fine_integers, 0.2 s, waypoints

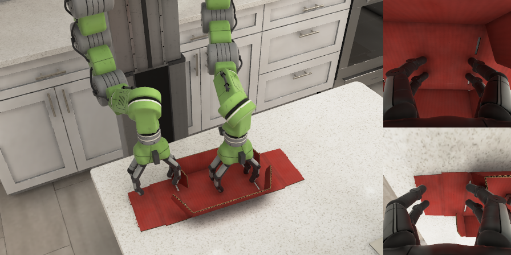R 436 -175 48, 9 -1 -100, 6 100 0, 77, tips 18 -48 147, 18 45 147, -18 48 147, -18 -48 147. L 496 37 17, 1 0 -100, 6 100 0, 79, tips 18 48 147, 18 -48 146, -18 -48 146, -18 48 146. Base. Camera 1230 -398 923, -71 30 -64, 41 91 -3
43647,-17470,4813,945,30531,-36,7668,1811,-4797,14667,1842,4471,14692,-1842,4783,14660,-1842,-4756,14677,49648,3738,1695,1005,31323,-40,7946,1832,4795,14679,1842,-4751,14600,-1842,-4795,14621,-1842,4840,14610,0,0,0

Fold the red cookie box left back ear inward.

43973,-15031,4908,966,30495,-16,7790,1810,-4555,14566,1842,4363,14329,-1842,4515,14508,-1842,-4523,14527,49368,3873,321,983,31461,25,8351,1894,4792,14680,1842,-5091,14716,-1842,-4887,14638,-1842,4908,14685,-5,1,3
